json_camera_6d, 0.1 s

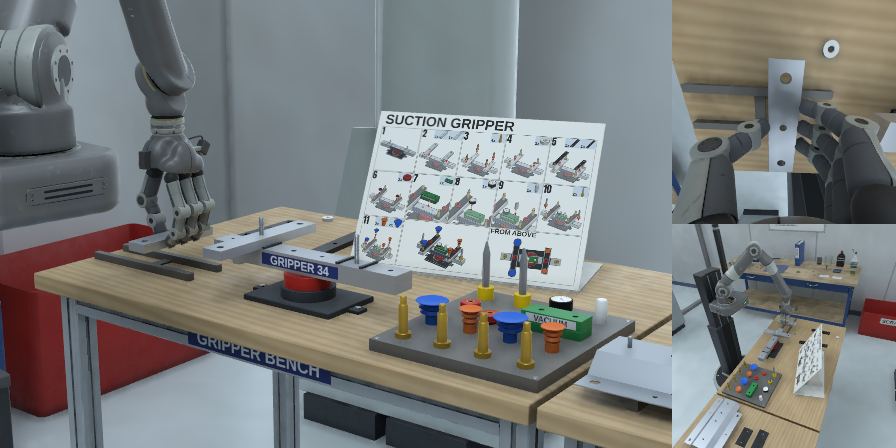R -295 10 2013, 1 97 24, 79 14 -60, 34, tips 0 -31 175, 30 27 178, 0 27 178, -30 27 178. Base. Camera 555, -1 -97 -24
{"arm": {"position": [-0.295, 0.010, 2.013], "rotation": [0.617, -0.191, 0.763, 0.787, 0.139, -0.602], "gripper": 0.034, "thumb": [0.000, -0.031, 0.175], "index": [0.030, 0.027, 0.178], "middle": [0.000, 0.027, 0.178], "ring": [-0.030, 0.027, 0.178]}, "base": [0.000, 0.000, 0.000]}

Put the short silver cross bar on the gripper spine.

{"arm": {"position": [-0.271, -0.026, 1.985], "rotation": [0.617, -0.190, 0.764, 0.787, 0.139, -0.601], "gripper": 0.019, "thumb": [0.000, -0.008, 0.167], "index": [0.030, 0.013, 0.174], "middle": [0.000, 0.016, 0.174], "ring": [-0.030, 0.014, 0.174]}, "base": [0.000, 0.000, 0.000]}
